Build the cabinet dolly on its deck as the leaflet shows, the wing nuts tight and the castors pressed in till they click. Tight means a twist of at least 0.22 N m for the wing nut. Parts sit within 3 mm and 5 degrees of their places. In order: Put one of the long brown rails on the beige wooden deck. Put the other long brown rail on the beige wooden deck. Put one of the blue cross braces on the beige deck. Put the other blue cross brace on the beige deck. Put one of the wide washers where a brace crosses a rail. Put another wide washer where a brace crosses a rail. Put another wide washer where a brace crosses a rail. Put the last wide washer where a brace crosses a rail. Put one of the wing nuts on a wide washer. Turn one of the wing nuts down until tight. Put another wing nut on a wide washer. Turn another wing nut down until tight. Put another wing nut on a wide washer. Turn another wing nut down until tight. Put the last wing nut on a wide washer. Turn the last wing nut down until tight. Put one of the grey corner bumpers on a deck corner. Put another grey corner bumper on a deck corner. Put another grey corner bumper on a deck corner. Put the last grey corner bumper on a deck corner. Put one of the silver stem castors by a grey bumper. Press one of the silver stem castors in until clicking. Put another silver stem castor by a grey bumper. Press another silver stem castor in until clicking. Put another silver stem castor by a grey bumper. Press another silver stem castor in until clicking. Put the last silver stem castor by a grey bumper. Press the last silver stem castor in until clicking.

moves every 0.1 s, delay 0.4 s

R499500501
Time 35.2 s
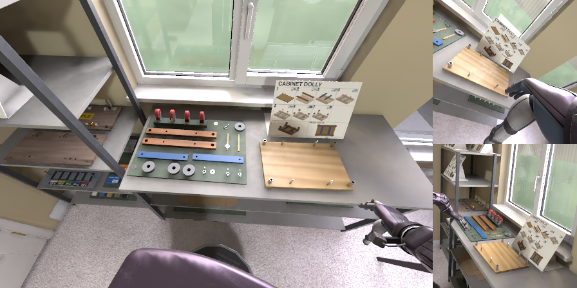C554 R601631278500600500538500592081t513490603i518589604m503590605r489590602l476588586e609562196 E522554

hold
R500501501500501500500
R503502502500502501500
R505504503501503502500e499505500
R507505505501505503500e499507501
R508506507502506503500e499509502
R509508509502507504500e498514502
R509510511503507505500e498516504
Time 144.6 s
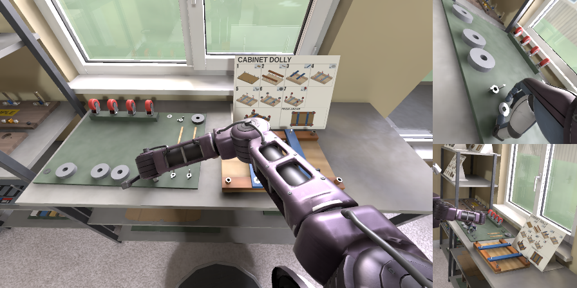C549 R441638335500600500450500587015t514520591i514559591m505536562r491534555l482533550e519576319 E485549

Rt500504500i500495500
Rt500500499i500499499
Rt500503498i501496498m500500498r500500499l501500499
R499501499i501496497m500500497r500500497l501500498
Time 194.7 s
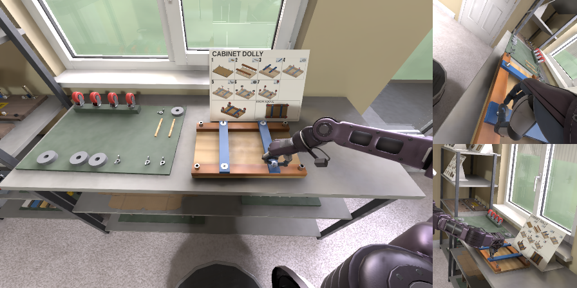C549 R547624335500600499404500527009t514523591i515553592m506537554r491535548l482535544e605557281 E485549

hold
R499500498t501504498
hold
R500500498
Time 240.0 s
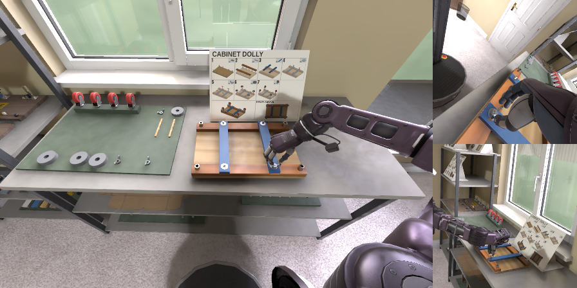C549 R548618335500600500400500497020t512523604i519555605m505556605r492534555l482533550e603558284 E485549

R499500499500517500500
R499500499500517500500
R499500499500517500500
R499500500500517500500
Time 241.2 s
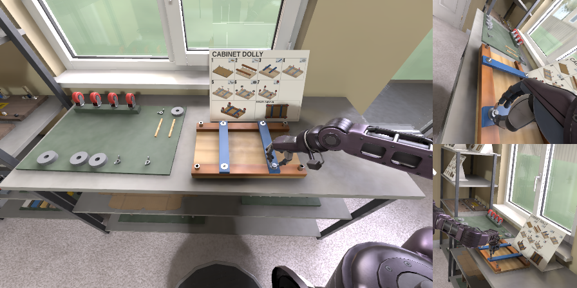C549 R548618335500600500426500567020t512523604i519555605m505556605r492534555l482533550e608555273 E485549

R499513500
R499512500
hold
hold
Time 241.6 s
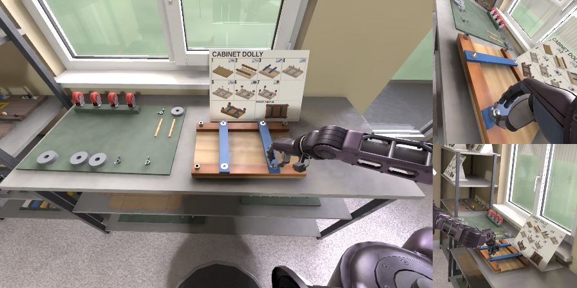C549 R548620335500600500450500586020t512523604i519555605m505556605r492534555l482533550e608556274 E485549

hold
R499500499500514500500t500502500i500499500m500499500
R499500500500527500500t501514496i499493498m500493498r500500498l501500498
R498499500501534500500t503527489i499487496m500487495
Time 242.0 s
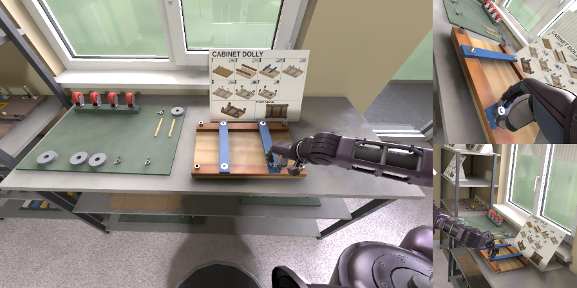C549 R548623335500600500451500587020t512523604i519555605m505556605r492534555l482533550e608557275 E485549

R499499501501535499500t505535482i498482493m499483492r500500497
R499499502500534500500t505531483l501500498
R499500502500533500500t505530484r500500498
R499502501500525500500t504521489i498490496m501490495r500500498l501500498
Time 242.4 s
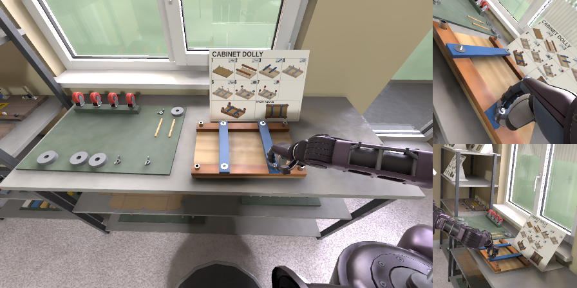C549 R548624335500600500479500598010t513528603i519551604m505551603r492534554l482533549e607558277 E485549

R499502501500516499500t504515493i499494498m501493497r500500498l500500498
R499502501499511499500t504509497i499498500m502496499r500500498e493497513
R497503500499510500500t503504499i500500501m501499500r500500498l500500498e491487517
R497503500499510500500t503501500i500502501m501500500r500500498e490477520
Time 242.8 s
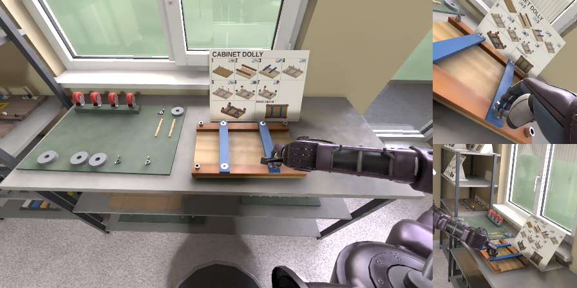C549 R548623336500600501523499597000t511535601i519546603m503548603r492534552l483533547e603562285 E485549

R498503500499509500500t503498501i500503501m500501501r500501498l500501498e488474521
R499503501499508500500t503495502i500504501m500501501r500501499l500501499
R500502501499506500500t503495502i500504501m500502501r500502500l500501500
Rt504495502r500501502l500501502
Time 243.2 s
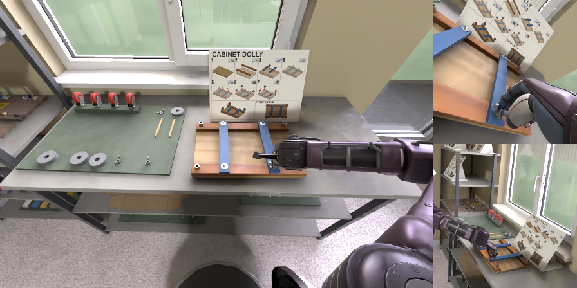C549 R547623336500600501538499593001t510534602i519546604m505550604r492533549l482533545e599558291 E485549

Rt504494502i501502501r500500505l500500504
Rt504493503l500499504
R498502499500495499500t505488502i500505500m500504500
R498498499499484499500t505487503i500504500r500500502
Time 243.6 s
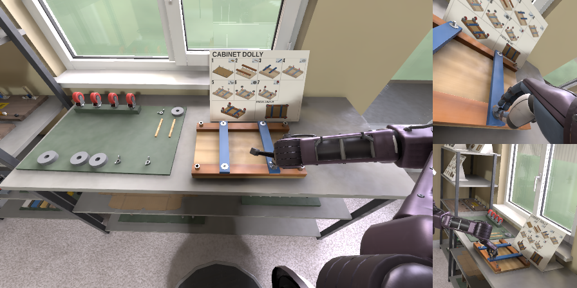C549 R548623336500600501546500589006t509532602i519550605m505551605r492535549l482534544e597553294 E485549

R498494498499474500500t506486502l500500501
R500490499499474500500t502492501r500500502l500500501
R500489499500479500500t499501500l500500501
R500493499500482500500t498504499l501500501
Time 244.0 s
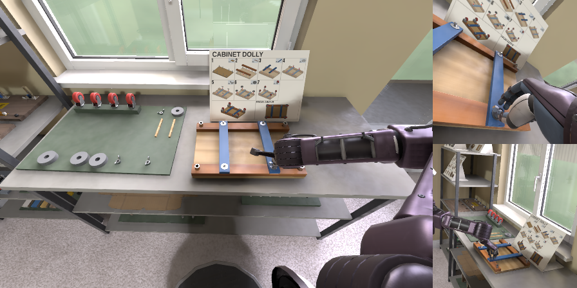C549 R548622336500600500537500593016t512526604i520554605m505554605r492534554l482533548e598553292 E485549

R499497499500482500500
R500500499500481500500
R500500499500479500500t499501500
R499500499500474500500
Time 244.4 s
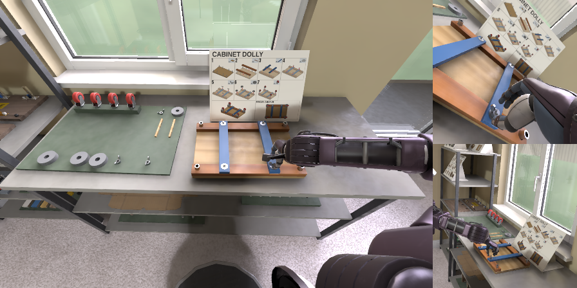C549 R548619336501600500506500600022t514520605i520555605m505555605r492534555l482533549e604554283 E485549

R499500499500470500500
R500501499500467500500
R500501499500466500500
R500500500500467500500
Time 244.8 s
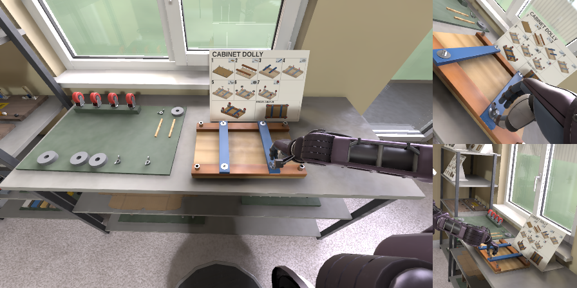C549 R548619335501600500475500597020t513523604i520555605m505555605r492534555l483533550e607555276 E485549

R499500499500465500500
R498500499500462500500
R498500498500458500500
R498500499500455500500i500498500
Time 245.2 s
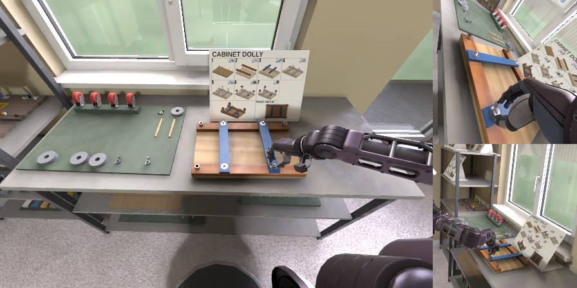C549 R548619335501600500434501575021t512523604i520557606m505555605r492534555l483533550e608556273 E485549

R498499499500453501500
R499500499500453500500
R499500499500453500500
R499500500500453500500i500498499e478497535
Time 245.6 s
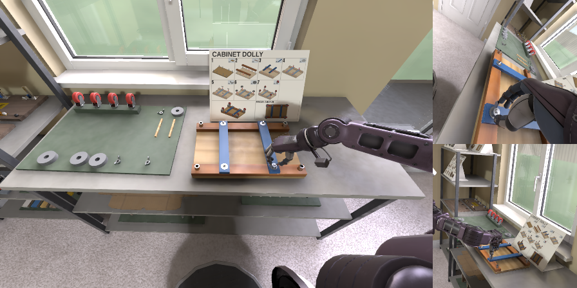C549 R548619335501600501404501527021t512523604i520557606m505555605r492534555l483533550e606554279 E485549

R499501500500453500500
R499501500500457499500i500501500
R499502499500459499500
R499503500500463499500e468475529
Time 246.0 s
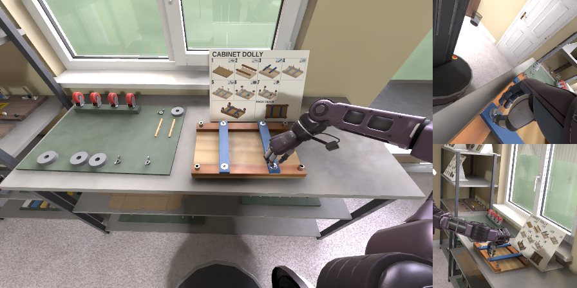C549 R548619335499600501408500461019t513523604i520555605m505555605r492534555l483533550e598554292 E485549

R500505500500468499500m501501501e466469528
R501509500500478499500m501503502e475484519
R501515499500489499500m501504503e488501509
R502517500m501506505e495506504
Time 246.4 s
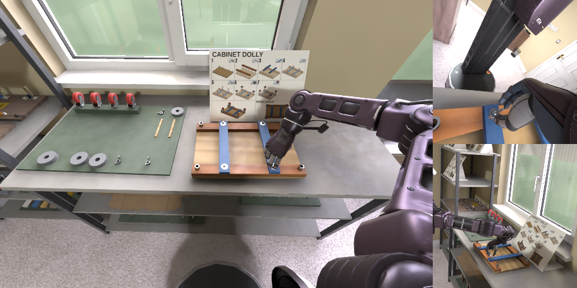C549 R547620335499600500445499416019t513523604i520556605m505553603r492534555l483533550e588549304 E485549

R503515501
Rm501509508
Rm501511509
Rm501513510
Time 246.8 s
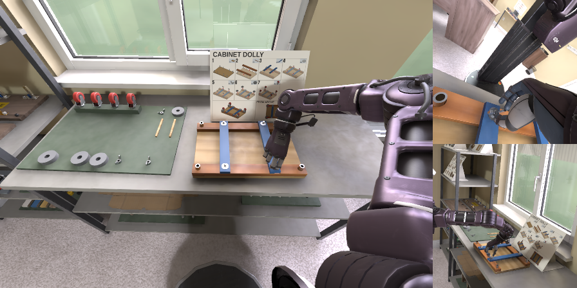C549 R547621335498600500463499407017t512523604i520556605m505549598r492534555l483533550e582545310 E485549

R504510502m501515511
R504504502m501516511
R504500502e500495499
R503497500m502517509e498491500
R502497499m502516507e498492500
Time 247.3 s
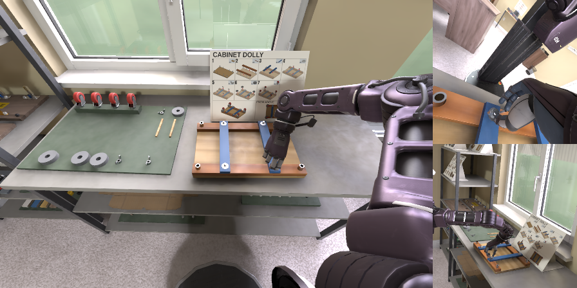C549 R547621336498600500463499407017t512523604i520556605m505549599r492534555l483533550e582545310 E485549

Rm502514505
Rm501512503
hold
Rm500510502
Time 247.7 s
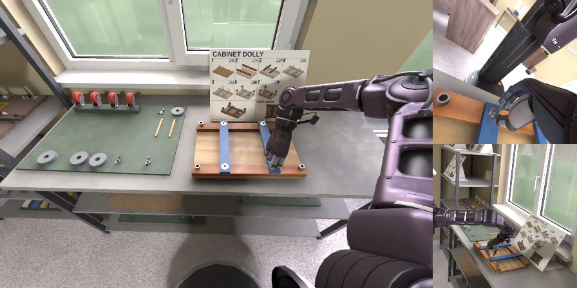C549 R548618335499600500463499407020t512523604i520556605m506556607r492534555l483533550e581541308 E485549

Rm499493497
R499500499501503500500m499489496
R498500499501517500500m499490496e515511491
R499499499500532500500e527515480
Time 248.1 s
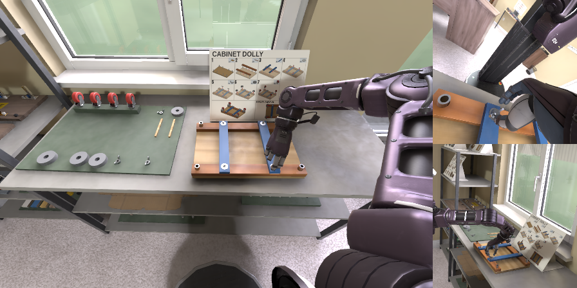C549 R548619335499600500463499407026t512523604i520556605m506568610r492534555l483533550e581541309 E485549

R500499499500542500500m500497499e534520472
R500499499500544500500m500497499e533519469
R499499499500543500500m500496499
R499499499500538500500m500498499e525513471
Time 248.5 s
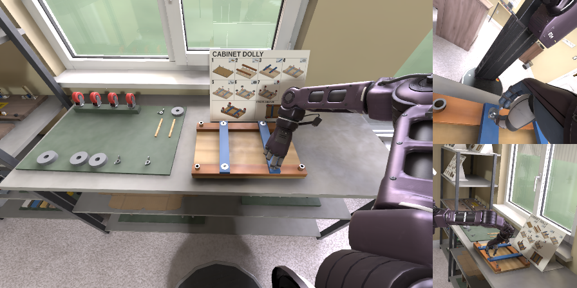C549 R548619335500600500443500418022t512523604i520556605m505558606r492534555l483533550e586545305 E485549

R499499500500531500500t501500500m500500499
R500499500500525500500m500501500
R499499500501521501500
R499499499501519500500
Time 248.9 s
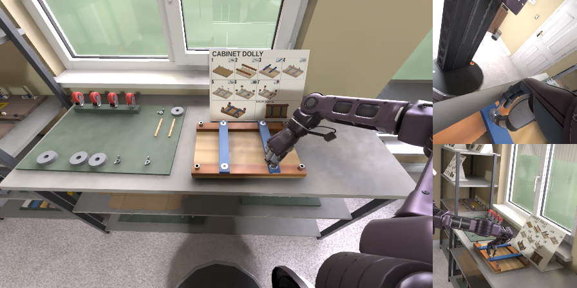C549 R547618335500600500407500464020t512523604i520556605m505555605r492534555l483533550e598551293 E485549

R499499499500518500500
R499500499500517500500
R499500500500519500500
R499501500500520500500
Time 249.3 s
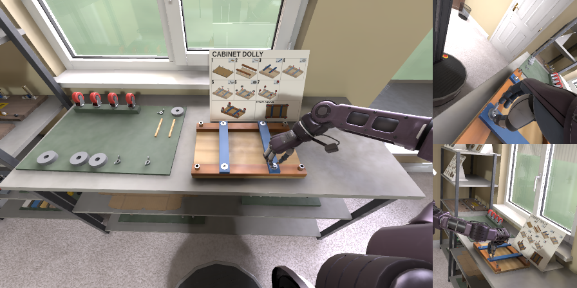C549 R547618335500600501400500496020t513523604i520556605m505556605r492534555l483533550e603553285 E485549

R498503499500519500500
R499507499500515500500
R499512499501509500500
R499514500
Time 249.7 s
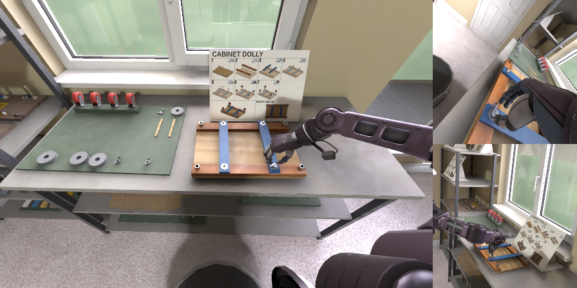C549 R547618335500600500403500522020t513523604i520556605m505556605r492534555l483533550e605554281 E485549

R499509499
hold
hold
R499500500
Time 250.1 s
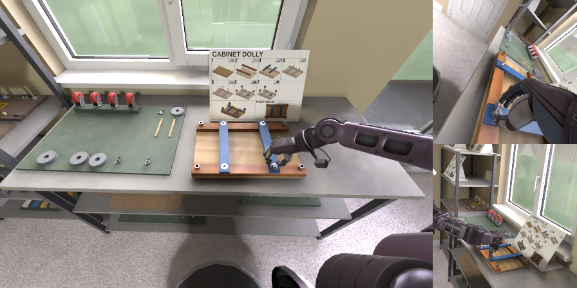C549 R547623335500600501407500537020t513523604i520556605m505556605r492534555l483533550e606555279 E485549

R499500500500502500500t500504500i500496500m500496500
R499500500499514500500t501509498i500495499m500496499r500500499
R500500500499526499500t500503500i500497500m500497500r500499500
R499499500500532500500t501513496i499495498m500496498r500500499l500500499
R498499500501534500500t502523490i498490496m499491495r500500497l500500498
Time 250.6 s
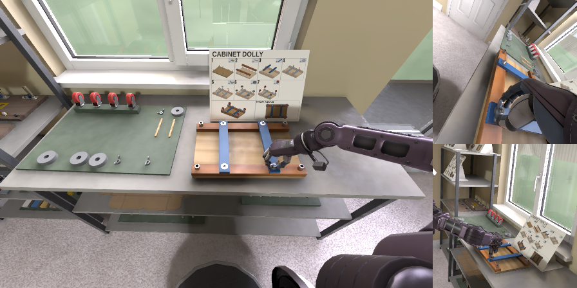C549 R547624335500600501407500537020t513523604i520556605m505556605r492534555l483533550e606555279 E485549

R498499500501535500500t503525489i498489496m499490495
R497499500500534500500t503517494i499494498m500494498l501500498
R497499501500534500500t504515495r500500498l501500498
R498499502501534500500t505513496i500495499r500500498
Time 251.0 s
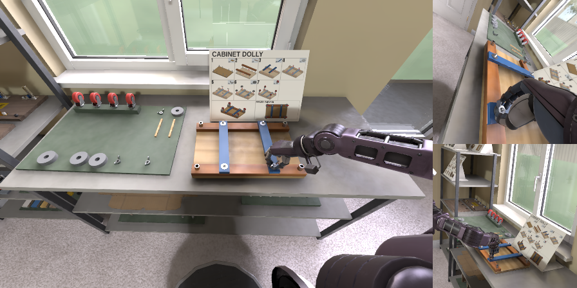C549 R548624335501600500426501567010t512527604i519550604m505551604r492534555l482533549e607556275 E485549

R498498502501535500500t506510497i500498499m500497499r500500498l500500498
R498499501500535500500t506507498i500499500m499498499r500500498l500500498
R498499501500535500500t505505499i500501500m499499500r499500498
R499499501500534499500t505503499i500502500m499500500r499501498l500501499
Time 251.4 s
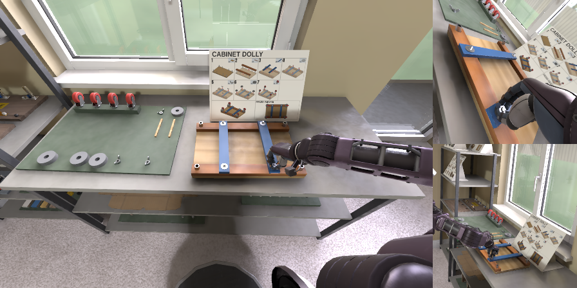C549 R547624335501600499466501594009t510529603i519549604m505551604r492534552l483533547e606556278 E485549

R499500501500530499500t502502500i500502501r499501499e483497528
R498500500499526499500t502502500m501500500r500501501l500501501
R499500500499522499500t500505499i500499500m501498499
R500500500499514499500t500506498i500498499r500501500l500501500e482474522
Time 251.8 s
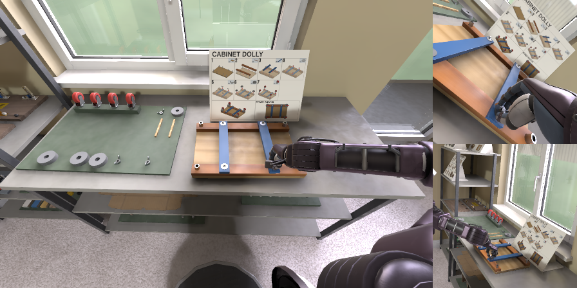C549 R547624335500600500515500599010t512527604i519549604m505551605r492534549l483533545e602556287 E485549

R501499500i500498499
R501500499500501499500t500504499i500499500m500498500l500500499
Rl500499500
Rr500499501
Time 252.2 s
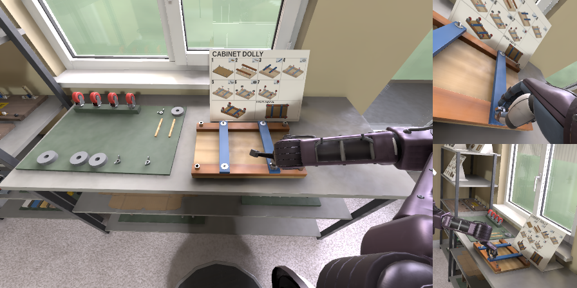C549 R547624335500600500547500588011t514528604i519550605m505552605r492535550l482534545e594550297 E485549

R500498500499496500500t499503499r500500501
R499494500499484500500t500501500m500500499r500501500l500501500
R500490499500474500500t500499500i500502500m500502500r500501499e523510470
R500487498501472500500t500497500i500503500m500504500e526515465
